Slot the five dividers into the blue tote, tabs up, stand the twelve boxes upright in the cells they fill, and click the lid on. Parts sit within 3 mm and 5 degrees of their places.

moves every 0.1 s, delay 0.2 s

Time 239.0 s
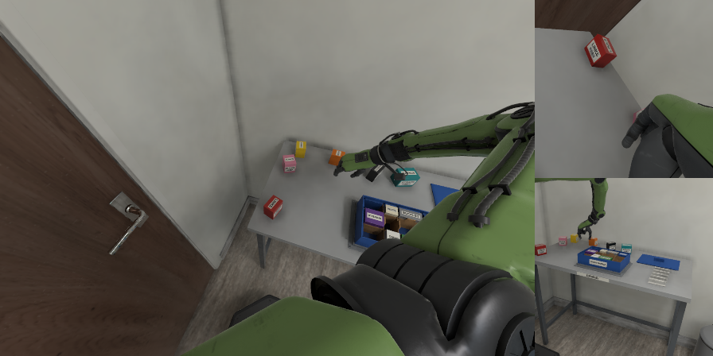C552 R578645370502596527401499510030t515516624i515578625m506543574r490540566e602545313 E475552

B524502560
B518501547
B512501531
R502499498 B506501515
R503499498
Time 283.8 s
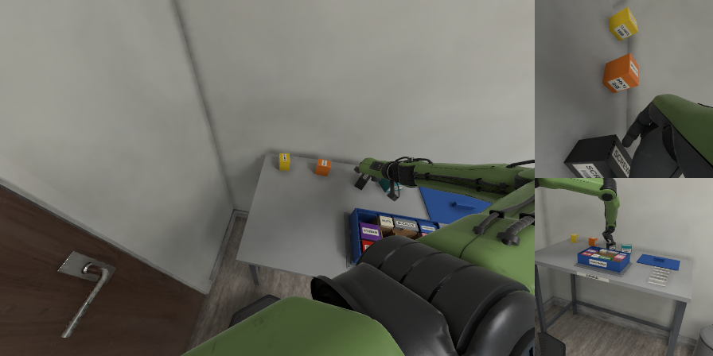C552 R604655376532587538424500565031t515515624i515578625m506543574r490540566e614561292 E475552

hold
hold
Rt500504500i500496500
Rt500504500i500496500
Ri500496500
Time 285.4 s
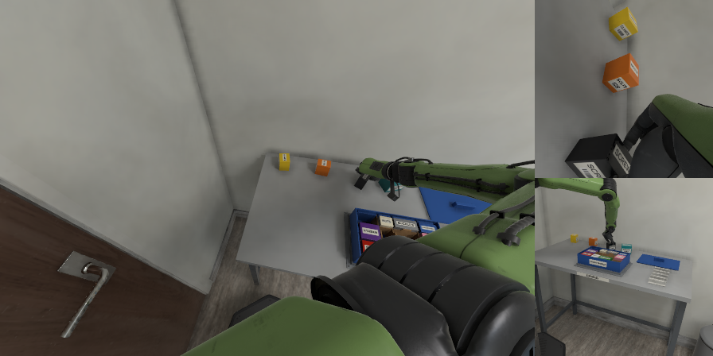C552 R604655376532587538424499565018t515524624i515570625m506544569r490540561e614561292 E475552

R499472499e499472504
R499470499e498470505
R500471499e499471504
R500472498e499474502
R500473497e500475501
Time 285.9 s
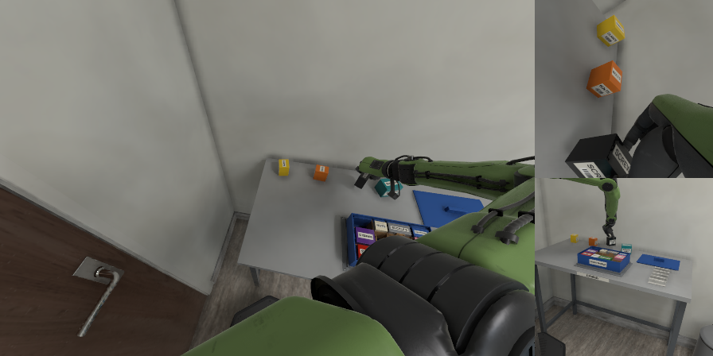C552 R604654377532587537424500565018t515524624i515570625m506545567r490541559e614560293 E475552

R500475497e500477499
R500481497e501483495
R500489497e501491496
hold
hold
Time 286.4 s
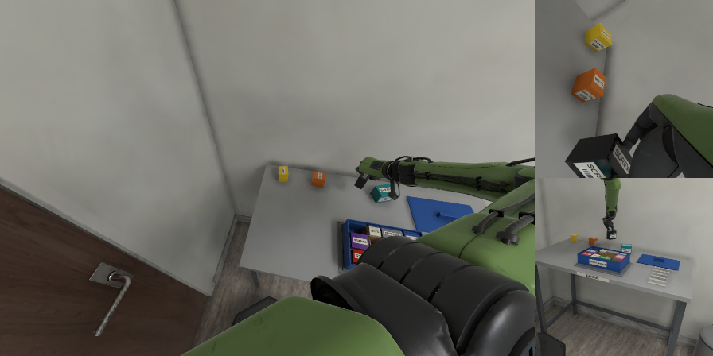C552 R604655377532587538424500565018t515524624i515570625m506545567r490541559e614562293 E475552

hold
hold
R495500499500504499500
R490501498500509499500
R485502493501515499500
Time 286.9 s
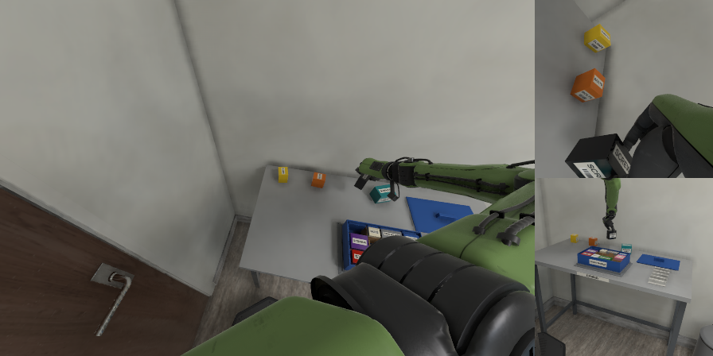C552 R604655376533587538425500566018t515524624i515570625m506545567r490541559e614562292 E475552

R483503488501519499500
R482503480501521499500
R482503474501521499500
R483501467501522500500
R486501461501524500500
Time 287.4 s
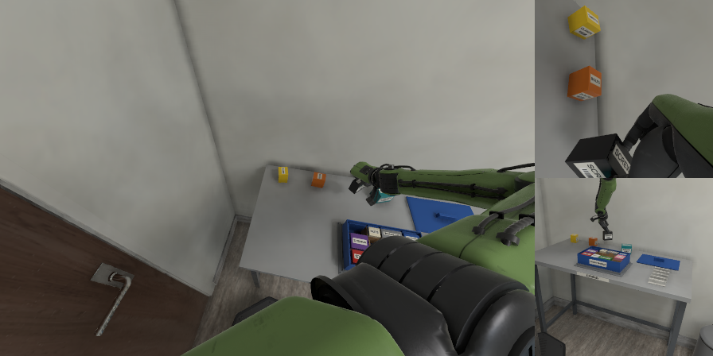C552 R596656368545586526450500587018t515524624i515570625m506545567r490541559e615563291 E475552

R489500454501525500500
R492500448501527501500
R494500443500528501500
R495501442499527501500
R496501450498523500500
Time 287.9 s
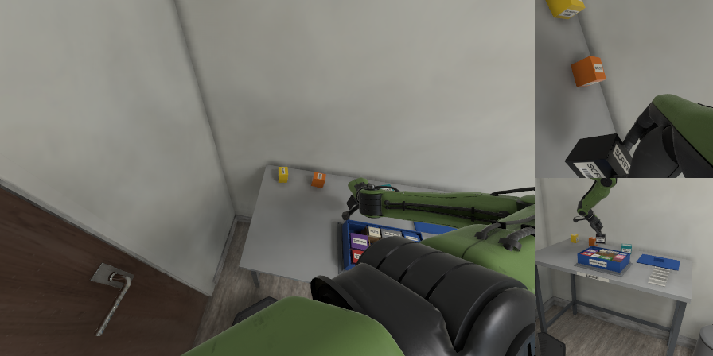C552 R590657343550586505494498600018t515524624i515570625m506545567r490541559e616571282 E475552

R497501462498517500500
R498501479499510500500
hold
hold
hold
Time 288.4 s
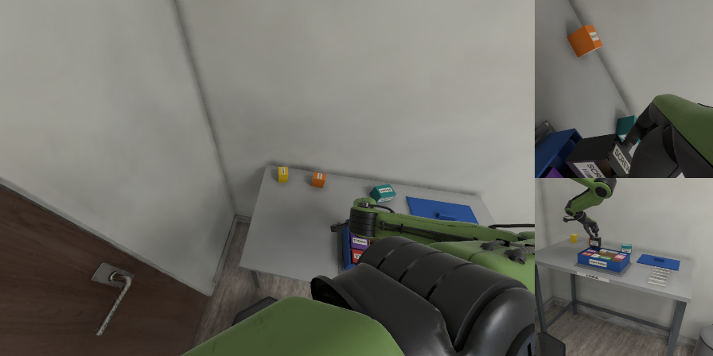C552 R588657327549587491519499598018t515524624i515570625m506545567r490541559e616580273 E475552

hold
R500500500
Rt499505499i501494499
hold
hold
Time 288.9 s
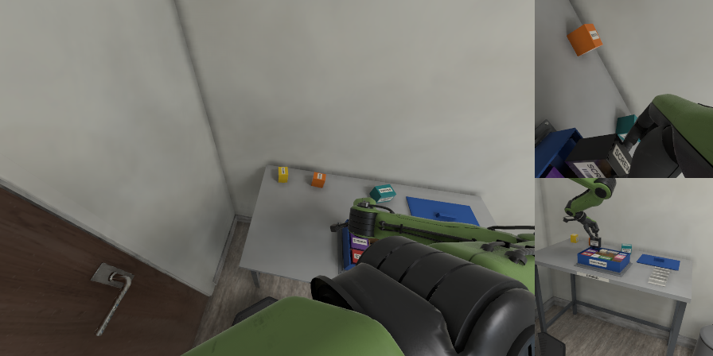C552 R588657327549587491519499598018t515524624i515570625m506545567r490541559e616580272 E475552

hold
R500500500
hold
R500501500
hold
R500502500
R499503500e500503501
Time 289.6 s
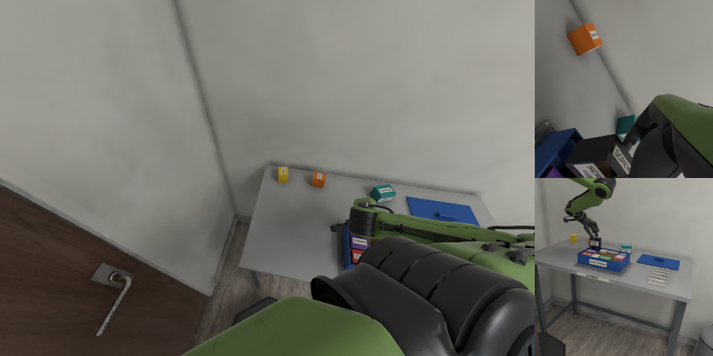C552 R588657327549587491519500598018t514524624i515570625m506545567r490541559e616581272 E475552

R499503500
R499503499
R500503500e500503500
R500504500e500504500
R500504500e500505500
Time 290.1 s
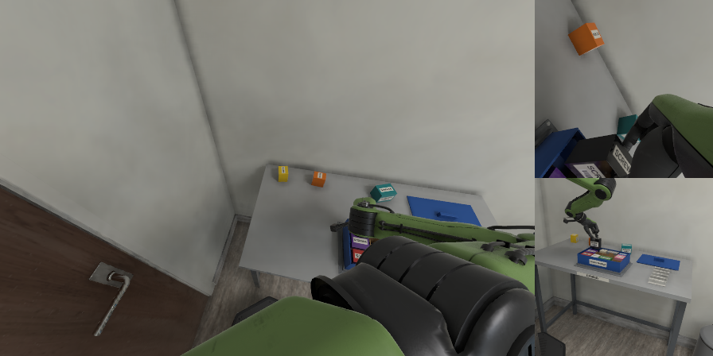C552 R588657327549587491519500598018t514524624i515570625m506545567r490541559e616581272 E475552

R500504500e500504500
R500505500e500505500
R499505499t501505499e500505500
R499505499e500505499
R500505500e500505500
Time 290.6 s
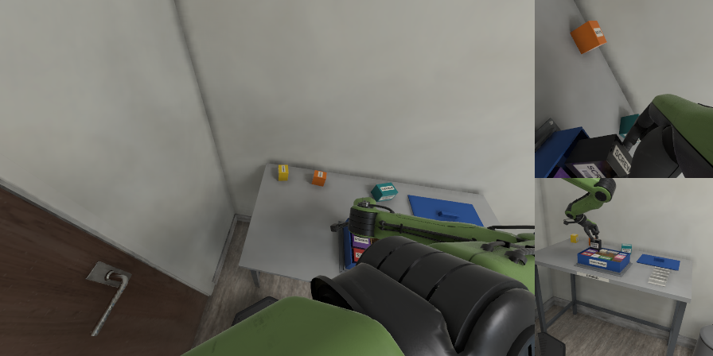C552 R588657327549587491519499598018t514524624i515570625m506545567r490541559e616581272 E475552

R500505500e500505500
R500505500e500506500
R499505500e500506499
R500505500e500506499
R500505500e500506500
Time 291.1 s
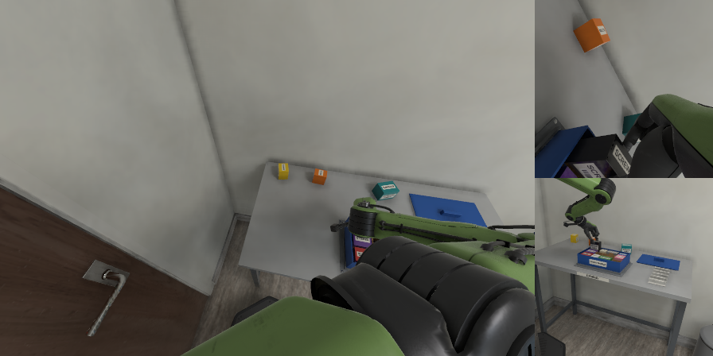C552 R588657327549586491519499598018t515524624i515569625m506545567r490541559e616581272 E475552

R500505500e500505500
R499506499e500506499
R499505499e500506500
R500505500e500505500
R500505500e500505499
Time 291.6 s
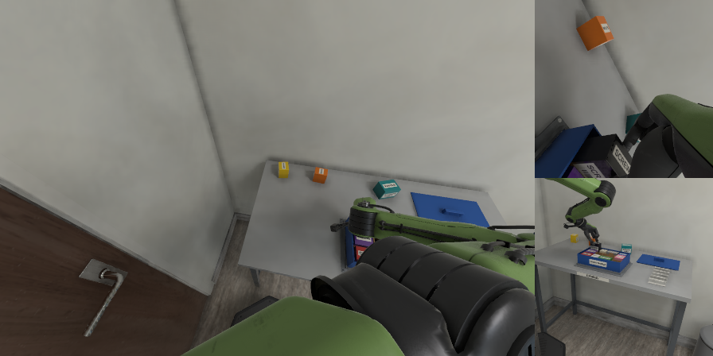C552 R588657327549587491519499598018t515524624i515569625m506545567r490541559e616581272 E475552

R500505500e500505499
R499504500e500505500
R499503500e500504500
R500504500e500504500
R500504500
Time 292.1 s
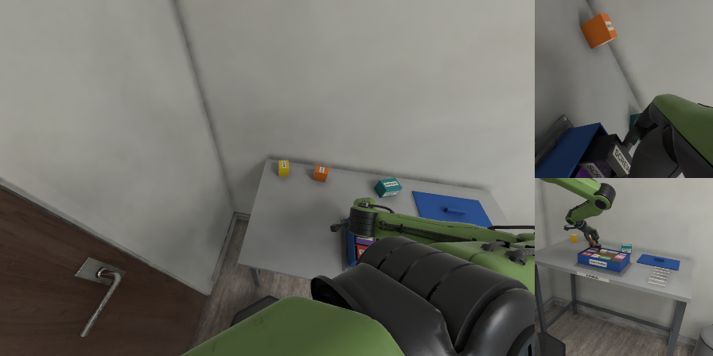C552 R588657327549587491519499598018t515524624i515569625m506545567r490541559e616580272 E475552

R500503500
R500502500e500502500
R500502500e500502501
R499502499e500503501
R499502499
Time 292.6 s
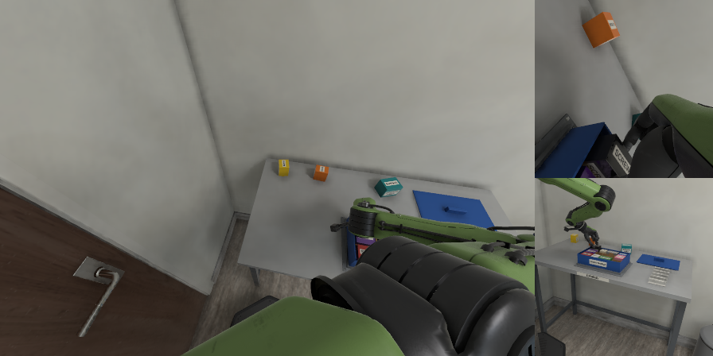C552 R588657327549587491519499598018t515524624i515569625m506545567r490541559e616581272 E475552

hold
hold
R500500500
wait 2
Rt501503500i500497500
Rt500501500i500499500
